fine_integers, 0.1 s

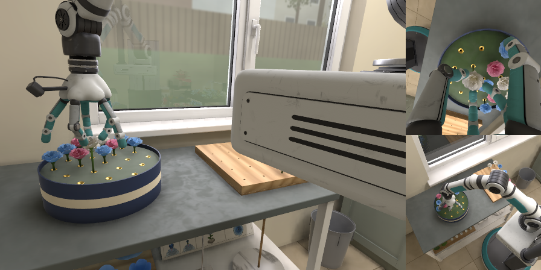R 599 249 177, 1 1 -100, 75 -66 1, 38, tips 0 -27 146, 89 -29 145, 16 22 147, -17 22 147, -90 -29 145. Base. Camera 8 370 347, 76 -59 -28, -61 -79 3
59911,24934,17707,28617,12959,209,3831,0,-2679,14591,8887,-2910,14475,1572,2230,14655,-1660,2179,14697,-8979,-2932,14471,0,0,0

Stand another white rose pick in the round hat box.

59906,24944,17188,28621,12957,211,2331,0,-2012,14311,8894,-2923,14466,1296,1747,14453,-1315,1809,14447,-9013,-2947,14473,3,0,0
